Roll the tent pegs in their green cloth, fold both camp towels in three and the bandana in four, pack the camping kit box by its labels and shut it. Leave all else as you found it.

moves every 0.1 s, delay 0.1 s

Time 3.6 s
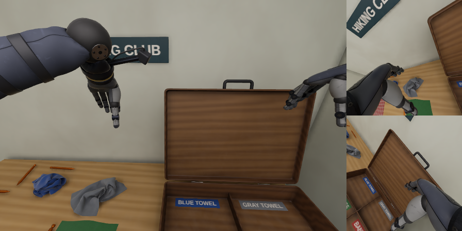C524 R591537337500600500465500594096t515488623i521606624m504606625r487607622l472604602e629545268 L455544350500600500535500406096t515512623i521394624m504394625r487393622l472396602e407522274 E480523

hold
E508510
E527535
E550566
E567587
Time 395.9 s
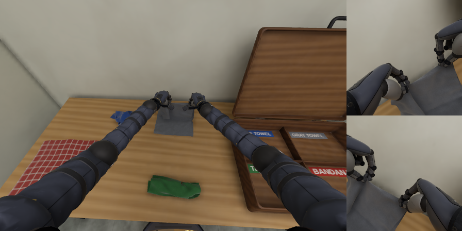C550 R525658405480588542499457590000t515541625i523547625m507552626r490543556l478542551e572609293 L491658408527588538484544411000t516458623i524445625m507446625r490457556l478459551e442607297 E500550

R500501487 L500502487501500500500
R500499483501500500500 L499499484
R500499483502500500500 L499499483502500500500
R500501484502500500500 L499501483
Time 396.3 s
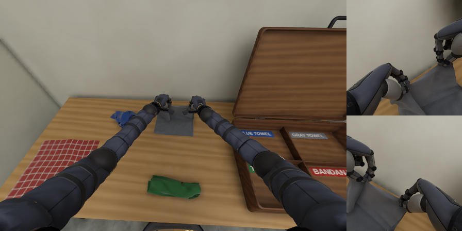C550 R525659399480588544499455589000t515541625i523547625m507552626r490543556l478542551e576613288 L491659403527588539483545412000t516458623i524445625m507446625r490457556l478459551e440614290 E500550

R499503484502500500500 L499503483502500500500
R499504483502500500500 L499503484502499500500
R499505482502499499500 L499504483502500499500
R499506482503500499500 L499506482503500499500
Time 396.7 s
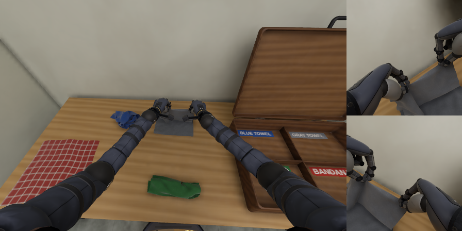C550 R524660392480586546499452588000t515541625i523547625m507552626r490543556l478542551e578618280 L490660395527587542484547413000t516458623i524445625m507446625r490457556l478459551e438621281 E500550

R499510482503500500500 L499511482504500500500
R499512482503500500500 L500512483504500500500
R499512483504500500500 L500512483503500500500
R499514484504500500500 L499513484503500499500
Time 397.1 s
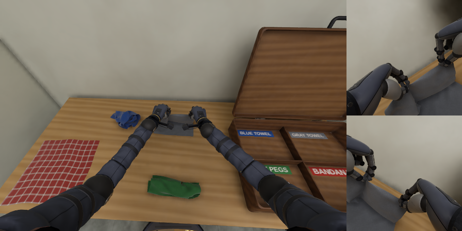C550 R524664384480584550499448586000t515541625i523547625m507552626r490543556l478542551e577624271 L490665388528584547484552416000t516458623i524445625m507446625r490457556l478459551e439626272 E500550

R498515485504500500500 L499515484504500499500
R499515486503500499500e489510480 L499515485504500500500
R499516486503500499500e487510480 L500516486503500500500
R500516487504500500500e480511478 L500517487503500500500
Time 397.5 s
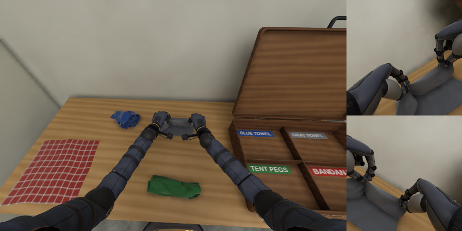C550 R524671378481581555498444583000t515541625i523547625m507552626r490543556l478542551e571629262 L490671381528581551485556419000t516458623i524445625m507446625r490457556l478459551e441630265 E500550

R499517488504500500500e474511478 L500517488503500500500
R499514490503500500500e474508482 L499514491503500499500
R499512492503500500500e476506485 L499512492503500499500
R500510494e476505487 L500511493502500500500
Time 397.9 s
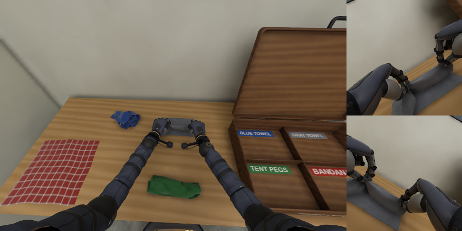C550 R524677374480578559498440580000t515541625i523547625m507552626r490543556l478542551e561633254 L489678377529579555485560422000t516458623i524445625m507446625r490457556l478459551e444631261 E500550

R500508495501500499500e483503491 L501507495
hold
L500500500
R500500500
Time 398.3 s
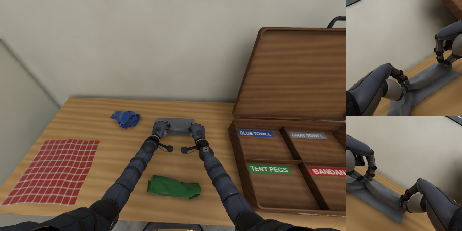C550 R524680372481578560498439579000t515541625i523547625m507552626r490543556l478542551e556634252 L489680375529578556485561422000t516458623i524445625m507446625r490457556l478459551e445632260 E500550

hold
hold
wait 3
L499500501
hold
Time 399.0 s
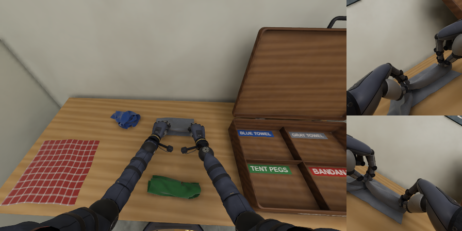C550 R524680372481578560498438579000t515541625i523547625m507552626r490543556l478542551e557634252 L489680375529578556485561422000t516458623i524445625m507446625r490457556l478459551e445631260 E500550

hold
hold
hold
R501493501e512499502 L500495499
R500489499498500500500e525497505 L500490499498500500500
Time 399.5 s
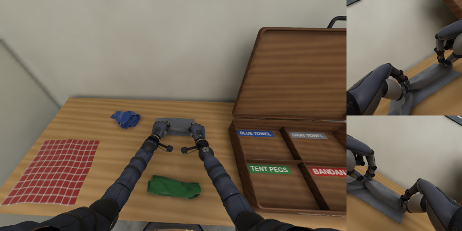C550 R524679372481578560498438579000t515541625i523547625m507552626r490543556l478542551e559633252 L489679375529578556485561422000t516458623i524445625m507446625r490457556l478459551e444632259 E500550

R500489498497500500500e529496507 L500488498497500500500
R500489497497500501500 L500487497497500500500
R500484497496500501500 L499484497497500500500
R499480496495500500500 L500480497496500500500
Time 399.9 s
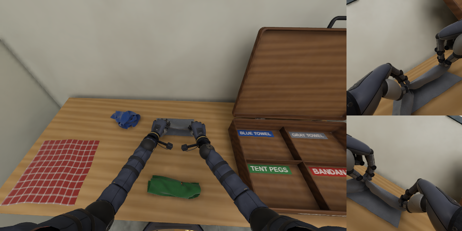C550 R524673371481580556499442582000t515541625i523547625m507552626r490543556l478542551e571631255 L489673374529580552485557420000t516458623i524445625m507446625r490457556l478459551e440632258 E500550

R499479496495500500500 L500479496495500501500
R500482494495500501500 L500481494495500501500
R499488488495500501500 L500488488496501500500e488500496
R499493484496500501500 L499494484496500500500e488501491
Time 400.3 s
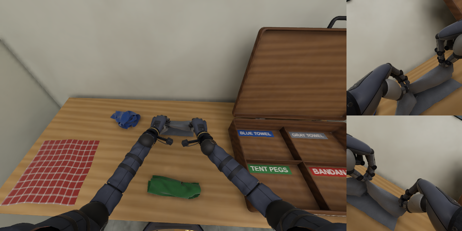C550 R523666367480584550499449586000t515541625i523547625m507552626r490543556l478542551e581628258 L489666370528584546484551416000t516458623i524445625m507446625r490457556l478459551e436632257 E500550

R499495482496499500500 L499495482496500500500e491502489
R499496481495499500500 L500495481495500500500
R500496482495500501500 L500496482495500501500
R500499482495500501500 L499499482495500501500
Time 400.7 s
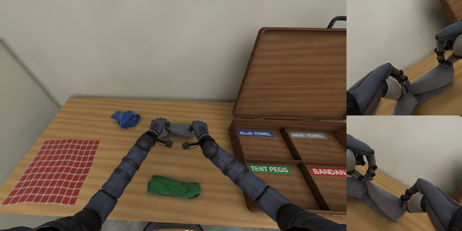C550 R523664359479587544499455589000t515541625i523547625m507552626r490543556l478542551e587626255 L489664362527587540484545412000t516458623i524445625m507446625r490457556l478459551e433633252 E500550

R499508482495500500500 L499508482496500500500
R498515482496500500500 L499516482496500500500
R498518482496500501500 L499518482495500500500
R499518482495500501500 L499518482495500501500
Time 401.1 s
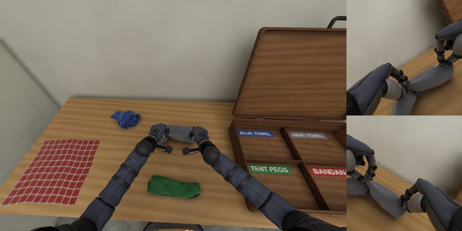C550 R523669351479590538499461592000t515541625i523547625m507552626r490543556l478542551e588627251 L488670354527590534484539409000t516458623i524445625m507446625r490457556l478459551e432634246 E500550

R500519482495500500500 L499518482495500501500
R500519482496500500500 L500519482496500500500
R499518482496500500500 L499517483496500500500
R499516483497500500500 L499516483
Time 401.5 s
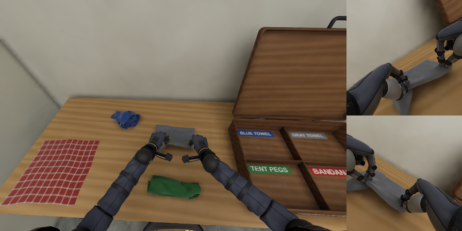C550 R522678343479592532499467594000t515541625i523547625m507552626r490543556l478542551e587628246 L488678346526592528484533407000t516458623i524445625m507446625r490457556l478459551e431634241 E500550

R499516484497500500500e501500491 L499516483497500500500
R499516484497500500500e501500492 L500517483496500500500
R500516484497500500500 L500516484497501501500
R500514485497500501500 L499514486497501501500
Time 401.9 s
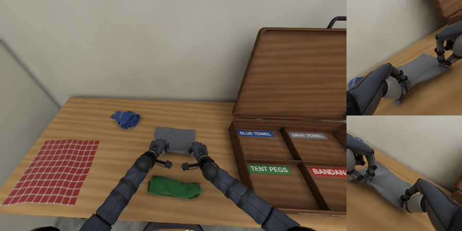C550 R522685335478593528499471596000t515541625i523547625m507552626r490543556l478542551e587628241 L488685339526594524483529406000t516458623i524445625m507446625r490457556l478459551e431635236 E500550

R500507491 L499508492498500500500
L500502497
hold
R500501501
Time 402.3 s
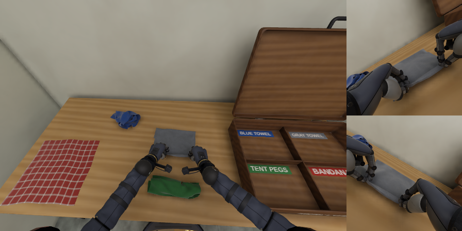C550 R522687333478594527500472596000t515541625i523547625m507552626r490543556l478542551e587629240 L488687336526594522483527405000t516458623i524445625m507446625r490457556l478459551e431634234 E500550

hold
hold
L500502500t500493497m499504498
L500504500t500500499i499499499m500498499r500502502l500500501
R500500500 Lt499510501i500491500m500490500r500501504l501502505
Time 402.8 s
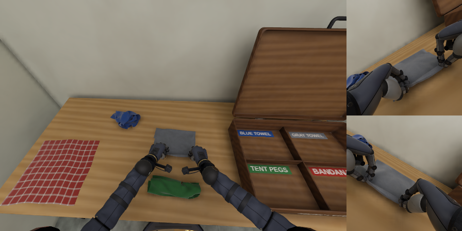C550 R522687333478594527500472596000t515542625i523547625m507552626r490543556l478542551e587629240 L488688336526594522483527405000t516458623i524445625m506446624r490457556l478459551e432635235 E500550

Lt499516502i500487501m500486501r500502509l501502507
Lt499515502i500489501
Ll500500504
L500499500t500503500m500498500r500500502
